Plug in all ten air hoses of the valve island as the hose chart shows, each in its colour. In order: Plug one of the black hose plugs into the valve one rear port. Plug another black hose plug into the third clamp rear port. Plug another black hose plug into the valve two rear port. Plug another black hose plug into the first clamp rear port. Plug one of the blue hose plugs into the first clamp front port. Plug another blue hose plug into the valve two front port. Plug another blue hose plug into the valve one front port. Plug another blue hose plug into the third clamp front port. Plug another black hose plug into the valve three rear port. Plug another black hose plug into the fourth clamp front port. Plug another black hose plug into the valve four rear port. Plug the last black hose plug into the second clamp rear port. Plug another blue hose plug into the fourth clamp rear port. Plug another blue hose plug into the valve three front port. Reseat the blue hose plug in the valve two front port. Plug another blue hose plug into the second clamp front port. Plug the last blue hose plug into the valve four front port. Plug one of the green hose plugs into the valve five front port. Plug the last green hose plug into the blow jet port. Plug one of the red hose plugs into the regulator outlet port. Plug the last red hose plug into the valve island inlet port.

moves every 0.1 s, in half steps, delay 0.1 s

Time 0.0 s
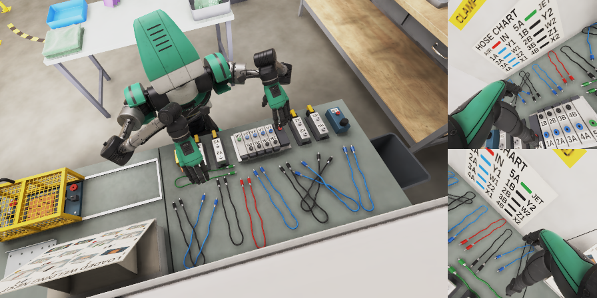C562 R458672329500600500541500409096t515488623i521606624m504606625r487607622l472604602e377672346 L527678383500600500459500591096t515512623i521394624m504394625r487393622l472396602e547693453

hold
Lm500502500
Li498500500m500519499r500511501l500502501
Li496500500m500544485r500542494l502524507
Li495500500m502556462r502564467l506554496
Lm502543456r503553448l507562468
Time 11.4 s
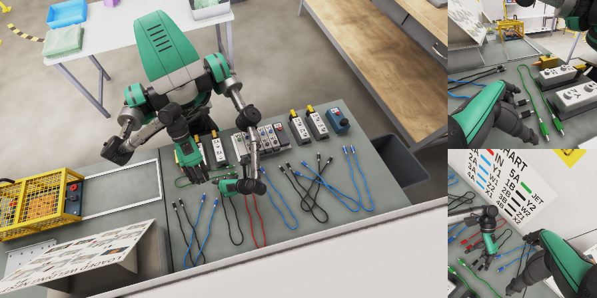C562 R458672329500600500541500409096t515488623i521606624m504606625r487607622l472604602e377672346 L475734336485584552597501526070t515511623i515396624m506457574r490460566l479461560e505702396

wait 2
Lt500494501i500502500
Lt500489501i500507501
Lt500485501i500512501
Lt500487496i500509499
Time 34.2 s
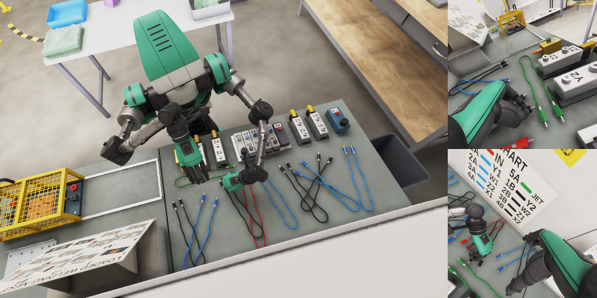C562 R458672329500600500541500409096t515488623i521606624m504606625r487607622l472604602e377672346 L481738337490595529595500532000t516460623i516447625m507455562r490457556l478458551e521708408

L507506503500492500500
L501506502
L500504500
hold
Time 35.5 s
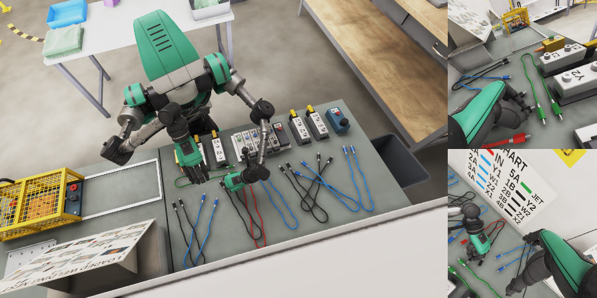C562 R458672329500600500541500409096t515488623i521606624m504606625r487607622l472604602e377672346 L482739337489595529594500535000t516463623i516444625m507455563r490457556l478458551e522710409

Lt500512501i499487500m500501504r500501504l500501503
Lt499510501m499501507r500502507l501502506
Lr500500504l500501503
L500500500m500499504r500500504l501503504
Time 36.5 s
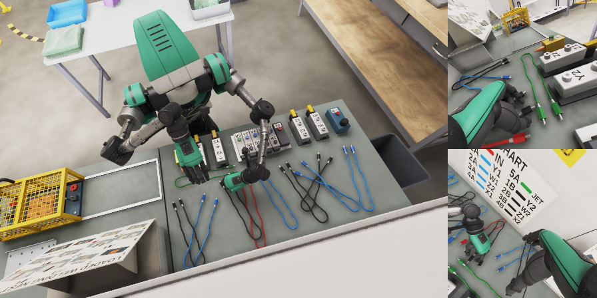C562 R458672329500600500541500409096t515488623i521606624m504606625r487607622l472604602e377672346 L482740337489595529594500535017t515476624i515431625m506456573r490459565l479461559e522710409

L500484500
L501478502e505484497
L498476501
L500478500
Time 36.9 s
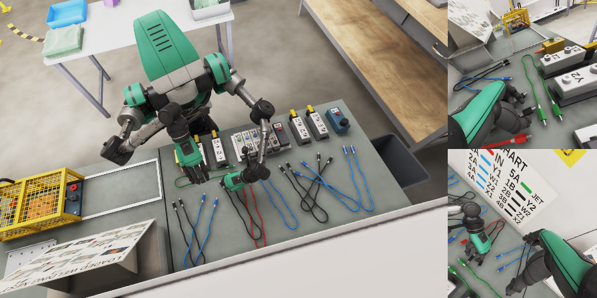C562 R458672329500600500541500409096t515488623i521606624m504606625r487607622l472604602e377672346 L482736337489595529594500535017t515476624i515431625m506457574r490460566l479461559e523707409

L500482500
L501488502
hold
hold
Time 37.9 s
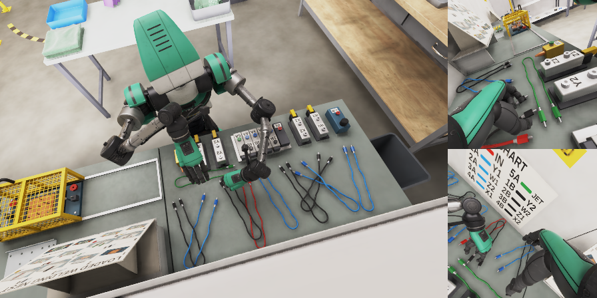C562 R458672329500600500541500409096t515488623i521606624m504606625r487607622l472604602e377672346 L482733337489595529594500535039t515489626i514415627m506456574r490460566l479461559e523706409

Li501484496
Lt500509498
hold
hold
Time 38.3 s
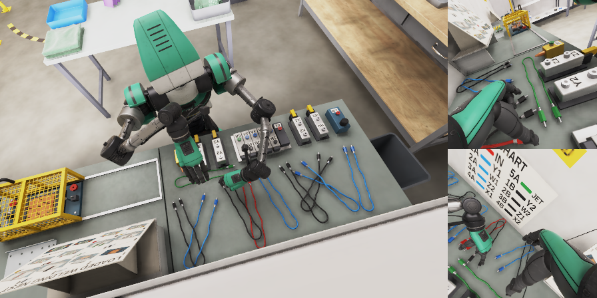C562 R458672329500600500541500409096t515488623i521606624m504606625r487607622l472604602e377672346 L482733337489595529594500535070t515512623i515399625m506456574r490460566l479461559e523706409

hold
L498502501502500499500t500495501i500504500
L498504501503498501500t500489501i500510500
L498508504t500485501i500510500
L497510507503498501500t500487497
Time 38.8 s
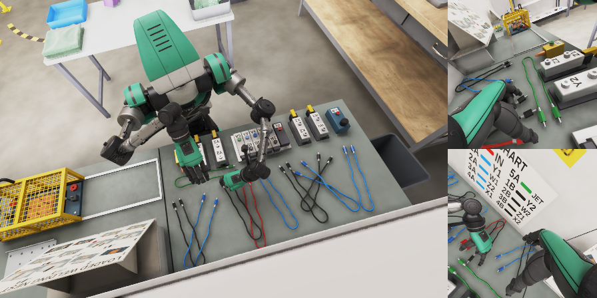C562 R458672329500600500541500409096t515488623i521606624m504606625r487607622l472604602e377672346 L482734337489595530593500536054t515502624i515409626m506456574r490460566l479461559e523707409

L496512505503498501500t500489492i500506491
L498512504503496501500t501487483i500511483
L499514503i501510483
L499512503503498501500t501490489i501509489
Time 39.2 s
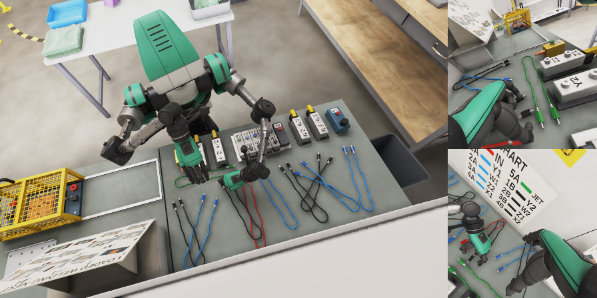C562 R458672329500600500541500409096t515488623i521606624m504606625r487607622l472604602e377672346 L481737338488594531593499538032t516486610i516421611m506456574r490460566l479461559e523708410

L498512501t501489496i502510497
L499512498501500502500t501490499i501511500
L500512500t500498500i500501500
L500510500t500495498i501505497m500500498r500500498l500499499
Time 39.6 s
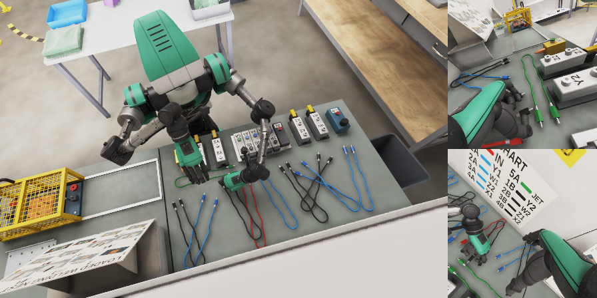C562 R458672329500600500541500409096t515488623i521606624m504606625r487607622l472604602e377672346 L481740338487594532593500538017t517475607i517431608m506456574r490460566l479461559e523710410

L501506502t499502500i500503500m500500501r500499500l500499500
L500504500t500499500m500500501r500500501
Lt500498501r500500501l500500501
hold
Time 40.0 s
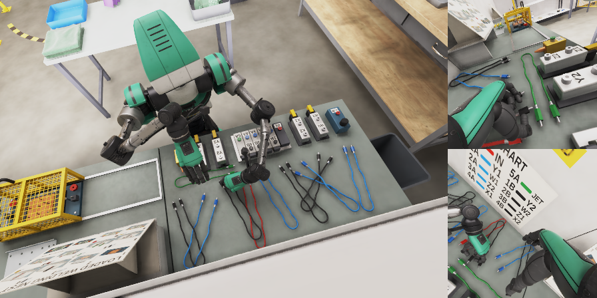C562 R458672329500600500541500409096t515488623i521606624m504606625r487607622l472604602e377672346 L481741338487594532593500538015t517475606i517434608m506457574r490460566l479460559e523710410

Lt501496499i501505498m500500499r500500499l500501500
Lt501492497i502510496m500500497r500500497l500500497
Lt500499500i500499500m499500500r499500500l500501500
Lt500501501m500500501r500500501l500500501
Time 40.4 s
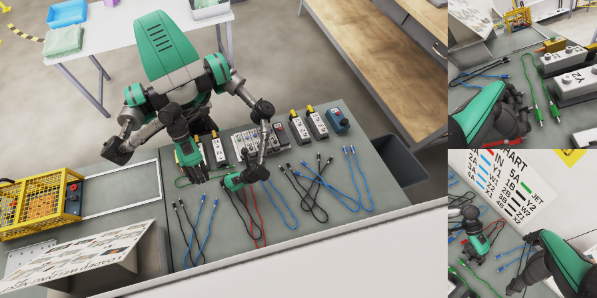C562 R458672329500600500541500409096t515488623i521606624m504606625r487607622l472604602e377672346 L481741338487594532593500538005t518468605i519440606m506457572r490460564l479461558e523710410

Li499494502
L499502503
L499504503
L501506502
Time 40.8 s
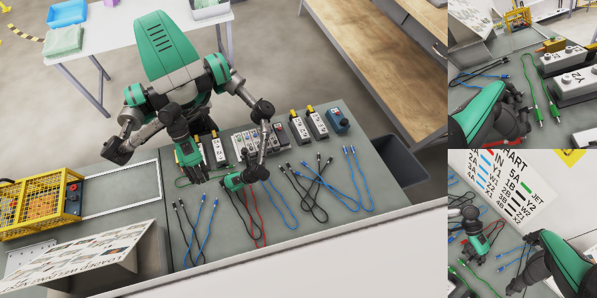C562 R458672329500600500541500409096t515488623i521606624m504606625r487607622l472604602e377672346 L481741339487594532593500538011t517471607i518435608m506457574r490460566l479461560e523710410

L500506500
L500508500
L498508501
L498508501
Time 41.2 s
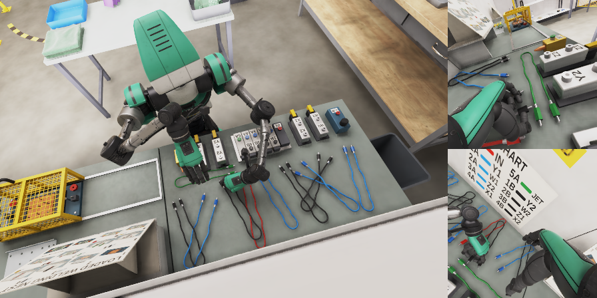C562 R458672329500600500541500409096t515488623i521606624m504606625r487607622l472604602e377672346 L481743339487594532593500538011t517471607i518435608m506457574r490460566l479461560e523711410

L498508501
L500508500
L501508502
L499508503
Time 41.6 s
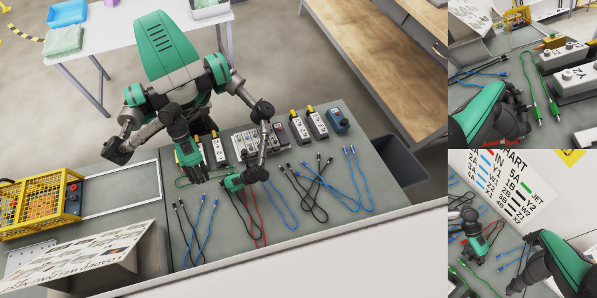C562 R458672329500600500541500409096t515488623i521606624m504606625r487607622l472604602e377672346 L481744339487594532593500538011t517471607i518435608m506457574r490460566l479461560e522712410

L499508503498498501500
L498506501
L500506500
hold
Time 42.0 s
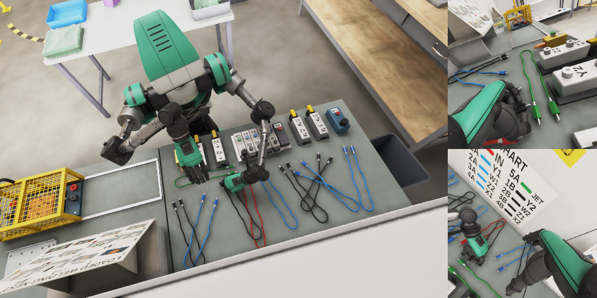C562 R458672329500600500541500409096t515488623i521606624m504606625r487607622l472604602e377672346 L481746339486594531592501538011t517471607i518435608m506457574r490460566l479461560e523713411

L500506500
L500500500
hold
L498498501m500500501
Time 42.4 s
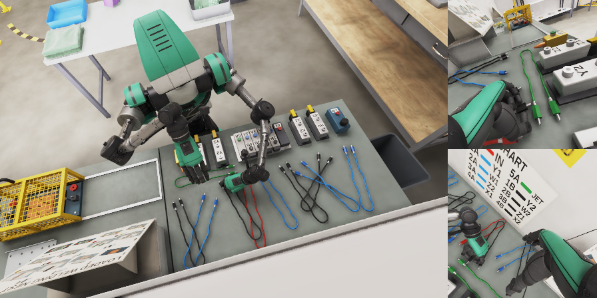C562 R458672329500600500541500409096t515488623i521606624m504606625r487607622l472604602e377672346 L481746339486594531592500538011t518471606i518435608m506457574r490460566l479461560e523713411

hold
hold
hold
Lt500495500i500504500
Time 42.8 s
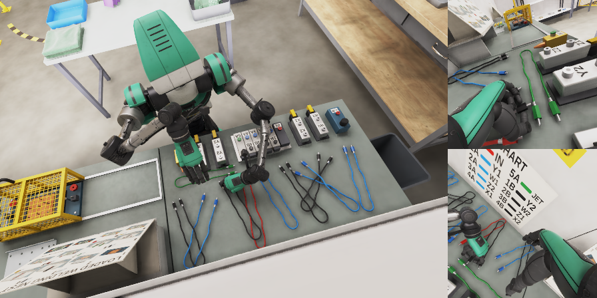C562 R458672329500600500541500409096t515488623i521606624m504606625r487607622l472604602e377672346 L481746339486594531592500538011t518472606i518434608m506457574r490460566l479461560e523713411

Li500505500
hold
Lt500498500i501505500
Lt500502499i500501499
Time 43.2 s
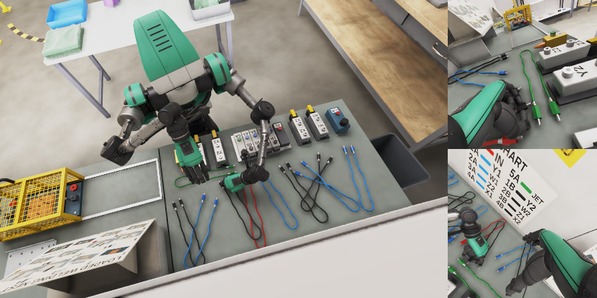C562 R458672329500600500541500409096t515488623i521606624m504606625r487607622l472604602e377672346 L481746339486594531592500538005t518467607i518439608m506457574r490460566l479461560e523713411

Lt501495496i502507496m500500498r500500498l500500498
Lt501488493i502512493m500500497r500500497l501500497
Lt502485492i503514492m500500497
Lm500500497r500500497l501499497
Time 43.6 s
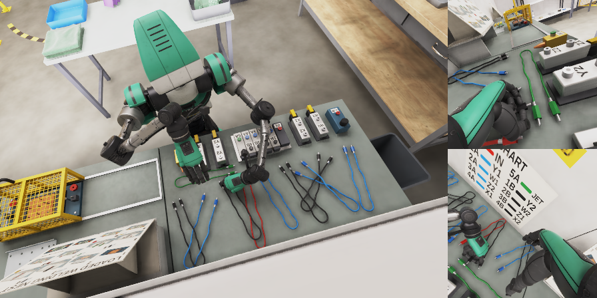C562 R458672329500600500541500409096t515488623i521606624m504606625r487607622l472604602e377672346 L481746339486594531592501538002t518466605i518441606m506457572r490460564l479461557e523713411

Lt502485493i503514493m500500497r500500497
Lm500500497l500500498
Li503515492m500500497r500500497l500500498
hold
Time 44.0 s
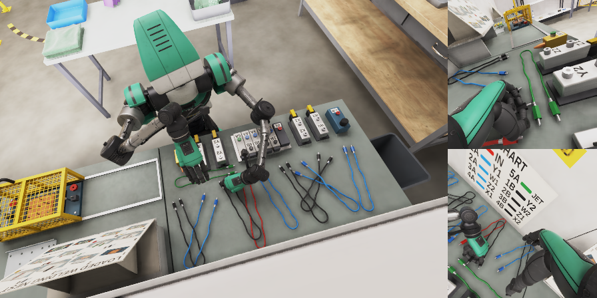C562 R458672329500600500541500409096t515488623i521606624m504606625r487607622l472604602e377672346 L481746339486594531592501538002t518465606i518441607m507457568r490460561l479460555e523713411

Lm500500497r500499497l500499498
L501498502
L501494502m500500497r500499498l500499498
L501488502
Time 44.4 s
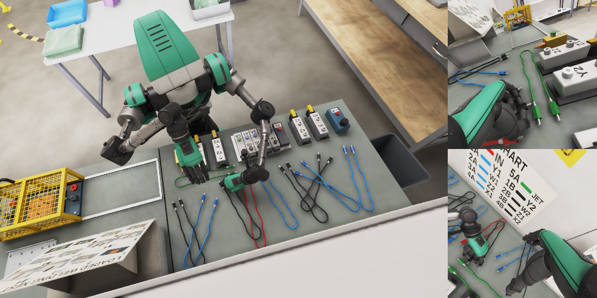C562 R458672329500600500541500409096t515488623i521606624m504606625r487607622l472604602e377672346 L481745339486594531592500538002t518465606i519442608m507457565r490459558l479459553e523713411

L498482501
L498480501m500499499r499499499l500499499
L498480501
L500486500
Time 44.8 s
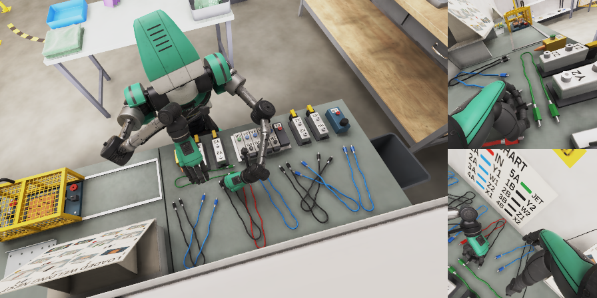C562 R458672329500600500541500409096t515488623i521606624m504606625r487607622l472604602e377672346 L481742339486594531592500538002t518465606i519442608m507456563r490458557l478458551e523712411

Lm500499499r500499499
L500498500
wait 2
L503490505493502497500
L506480508486506497500
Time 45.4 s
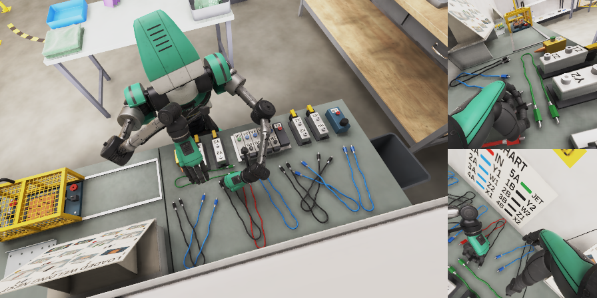C562 R458672329500600500541500409096t515488623i521606624m504606625r487607622l472604602e377672346 L481741339486594531592500538002t518465606i519442608m507455563r490457556l478458551e524711411

L512470514477508499500
L516464516470508499500
L520462518467510498500
L520464518467510498500
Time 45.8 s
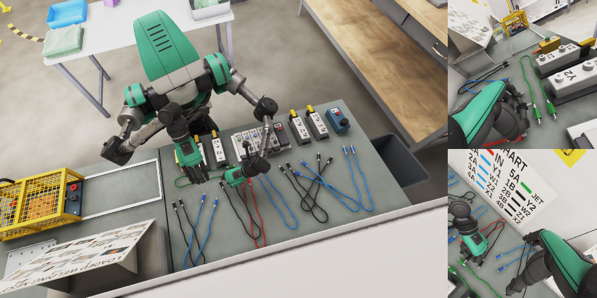C562 R458672329500600500541500409096t515488623i521606624m504606625r487607622l472604602e377672346 L484735341490598515594505533002t518465606i519442608m507455563r490457556l478458551e529711418

L519468516470510499500
L520472515470510499500
L522474514469512497500
L525474515467512498500e527498542
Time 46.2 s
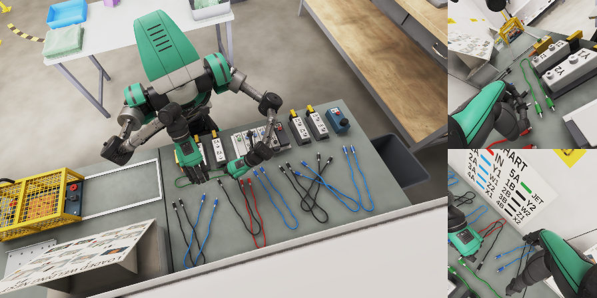C562 R458672329500600500541500409096t515488623i521606624m504606625r487607622l472604602e377672346 L488729343491599494596510524002t518465606i519442608m507455563r490457556l478458551e535712425

L525474515467510498500
L524478513468510500500
L525478512467510498500
L526478513467510498500
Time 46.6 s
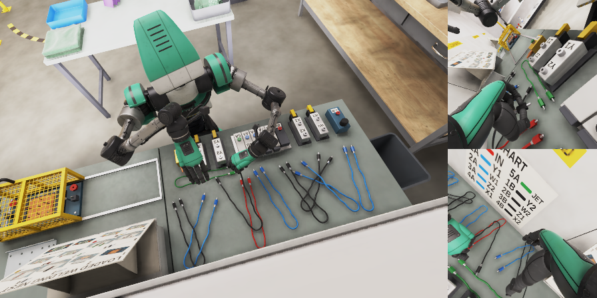C562 R458672329500600500541500409096t515488623i521606624m504606625r487607622l472604602e377672346 L493724345491596472598513514002t518465606i519442608m507455563r490457556l478458551e539712434

L526480513469510497500
L525482512469512497500
L527482511467512498500
L528484512467510498500
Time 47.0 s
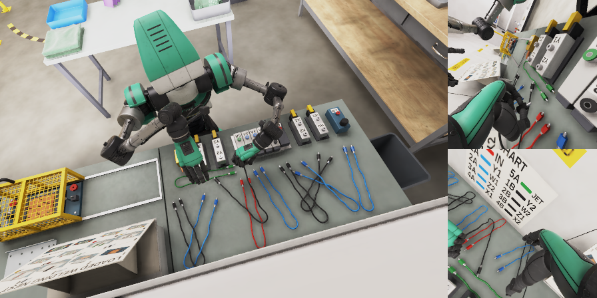C562 R458672329500600500541500409096t515488623i521606624m504606625r487607622l472604602e377672346 L498720346490587452599513504002t519465606i519442608m507455563r490457556l478458551e542714442

L530486511468510500500
L528488509470510499500
L527490508472510498500
L522492507476508497500
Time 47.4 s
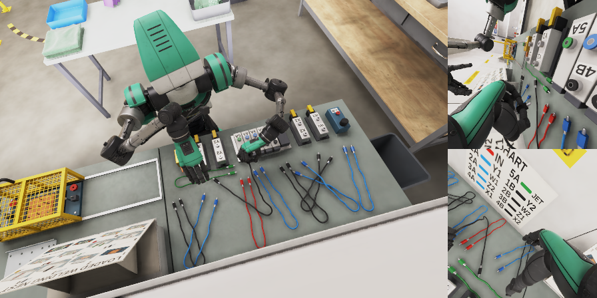C562 R458672329500600500541500409096t515488623i521606624m504606625r487607622l472604602e377672346 L503717348487575435599512494002t519465606i519442608m507455563r490457556l478458551e543715450

L516496506482506498500
L509498503488504501500
L506498501i503515490
hold
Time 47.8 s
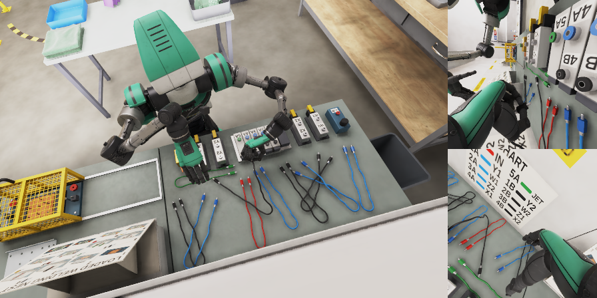C562 R458672329500600500541500409096t515488623i521606624m504606625r487607622l472604602e377672346 L507716348485567427599510489002t519465606i519442608m507455563r490457556l478458551e543716454

L500500500499500498500
hold
hold
hold
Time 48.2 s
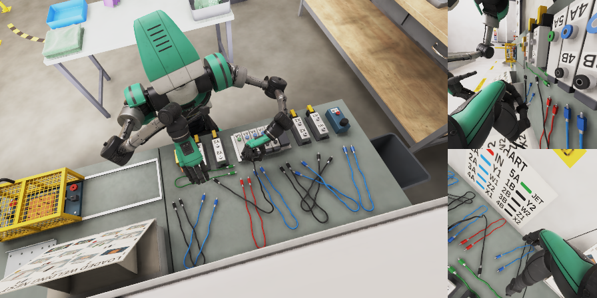C562 R458672329500600500541500409096t515488623i521606624m504606625r487607622l472604602e377672346 L507716348485567427599510489002t519465606i518442608m507455563r490457556l478458551e543716454

hold
hold
L510494510497498499500e505490518
L523488523492496498500
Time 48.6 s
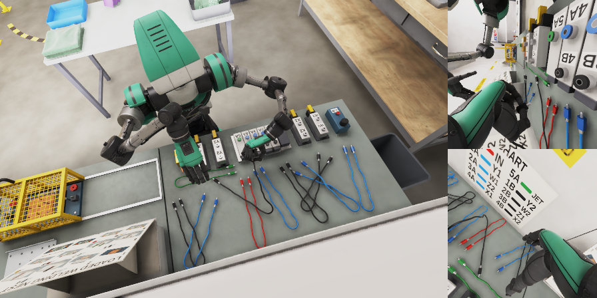C562 R458672329500600500541500409096t515488623i521606624m504606625r487607622l472604602e377672346 L507716348485567427599510489002t519465606i518442608m507455563r490457556l478458551e543716455

L537484535488492496500
L545482544485488496500
L551484550482486495500
L550486548482486495500
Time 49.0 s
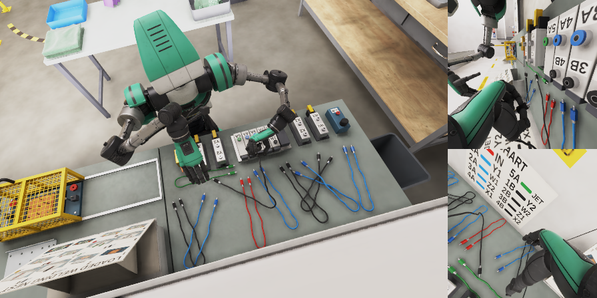C562 R458672329500600500541500409096t515488623i521606624m504606625r487607622l472604602e377672346 L515712355492560421600507495002t519465606i518442608m507455563r490457556l478458551e545710470

L541490542482490495500e498422592
L532492532485492496500
Re502500499 L523496526487494495500e486358564
L525496526487492495500e476372553
